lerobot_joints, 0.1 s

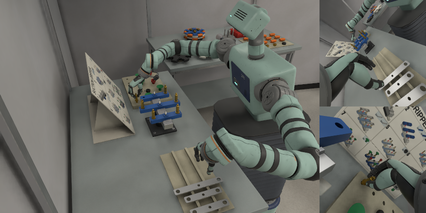R joints 75 60 -53 103 81 -87 78, 602 -183 42, 0 0 -100, 99 12 0, 6, tips 11 30 104, 19 49 105, 3 48 104. L joints 35 85 3 89 165 -124 -20, 439 421 144, 0 0 -100, -13 99 0, 44, tips 13 -11 105, 17 -67 106, 3 -68 105. Torso joints 178. Base. Camera 656 911 750, -13 -80 -58, -98 18 -3
{"right_j1.pos": 75.0, "right_j2.pos": 60.2, "right_j3.pos": -53.1, "right_j4.pos": 103.0, "right_j5.pos": 80.8, "right_j6.pos": -87.2, "right_j7.pos": 77.7, "right_grip.pos": 7, "right_thumb_x.pos": 11.3, "right_thumb_y.pos": 29.9, "right_thumb_z.pos": 104.3, "right_index_x.pos": 18.6, "right_index_y.pos": 49.0, "right_index_z.pos": 105.5, "right_middle_x.pos": 3.2, "right_middle_y.pos": 47.9, "right_middle_z.pos": 104.5, "left_j1.pos": 34.8, "left_j2.pos": 85.4, "left_j3.pos": 2.9, "left_j4.pos": 88.7, "left_j5.pos": 164.6, "left_j6.pos": -123.9, "left_j7.pos": -20.2, "left_grip.pos": 54, "left_thumb_x.pos": 13.0, "left_thumb_y.pos": -11.0, "left_thumb_z.pos": 104.8, "left_index_x.pos": 17.5, "left_index_y.pos": -66.8, "left_index_z.pos": 105.6, "left_middle_x.pos": 3.0, "left_middle_y.pos": -67.6, "left_middle_z.pos": 105.3, "t1.pos": 178.1, "forward.pos": 0.0, "left.pos": 0.0, "turn_left.pos": 0.0}

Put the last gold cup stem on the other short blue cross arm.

{"right_j1.pos": 76.2, "right_j2.pos": 60.6, "right_j3.pos": -52.9, "right_j4.pos": 103.0, "right_j5.pos": 82.5, "right_j6.pos": -88.3, "right_j7.pos": 77.8, "right_grip.pos": 0, "right_thumb_x.pos": 11.5, "right_thumb_y.pos": 35.1, "right_thumb_z.pos": 102.7, "right_index_x.pos": 17.8, "right_index_y.pos": 44.3, "right_index_z.pos": 104.2, "right_middle_x.pos": 3.6, "right_middle_y.pos": 47.1, "right_middle_z.pos": 103.7, "left_j1.pos": 34.8, "left_j2.pos": 85.4, "left_j3.pos": 2.9, "left_j4.pos": 88.7, "left_j5.pos": 164.6, "left_j6.pos": -123.9, "left_j7.pos": -20.2, "left_grip.pos": 55, "left_thumb_x.pos": 13.1, "left_thumb_y.pos": -11.0, "left_thumb_z.pos": 104.8, "left_index_x.pos": 17.4, "left_index_y.pos": -66.5, "left_index_z.pos": 105.6, "left_middle_x.pos": 3.0, "left_middle_y.pos": -67.6, "left_middle_z.pos": 105.3, "t1.pos": 178.1, "forward.pos": 0.1, "left.pos": -0.2, "turn_left.pos": 0.0}
